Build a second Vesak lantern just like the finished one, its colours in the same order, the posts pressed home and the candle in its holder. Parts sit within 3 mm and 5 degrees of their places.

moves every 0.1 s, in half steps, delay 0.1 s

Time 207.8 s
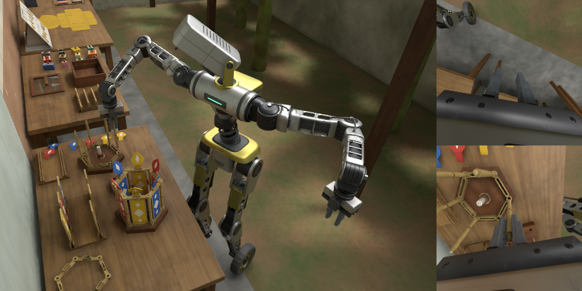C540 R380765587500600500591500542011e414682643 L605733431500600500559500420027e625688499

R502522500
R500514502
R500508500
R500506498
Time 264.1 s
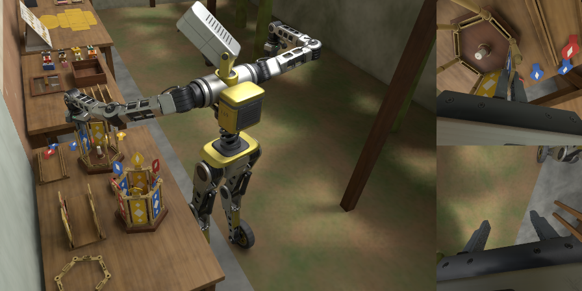C540 R581727709500600500439500421077e619676648 L339776587500600500404500529007e398715546

L500496500500500500505
L500484500
L500470500e493486487
L500454500
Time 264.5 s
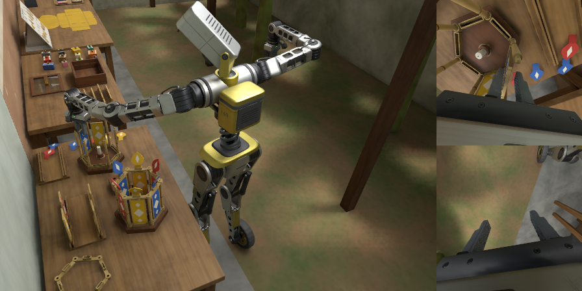C540 R581727709500600500439500421077e619676648 L339775587500600500404500529022e398715546

L502442500
L502434498
L500438490500498500500
L501448475500494500500
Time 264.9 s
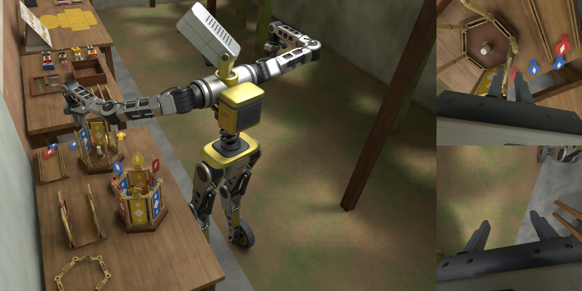C540 R581727709500600500439500421077e619677648 L339763586500600500404500529022e396711543

L504462456500492500500
L506480436500488498500
L509494423500484498500
L510500415500482498500
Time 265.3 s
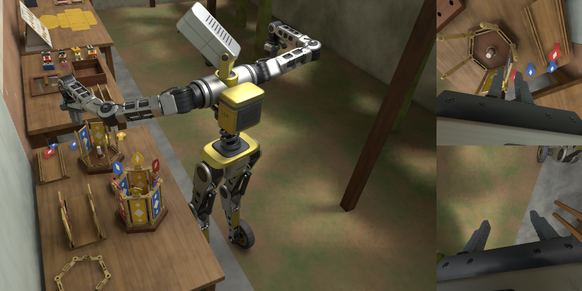C540 R581727709500600500439500421077e619677648 L340755578500600500403500524022e396708534

L507500411500482500504
L507500411500482500500
L509500413500484498497
L509500413502484498500
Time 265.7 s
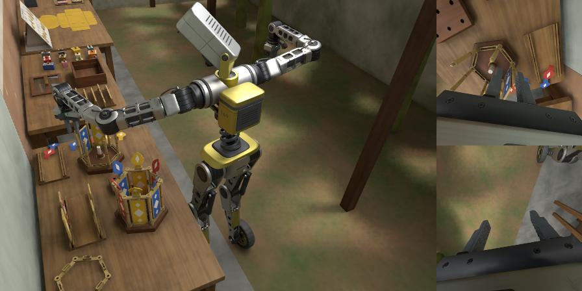C540 R581727709500600500439500421077e619677648 L341755559500600500401500510026e400706518

L509500413502482500500
L509500411500482500500
L511500410500482498500
L509498413500482498500
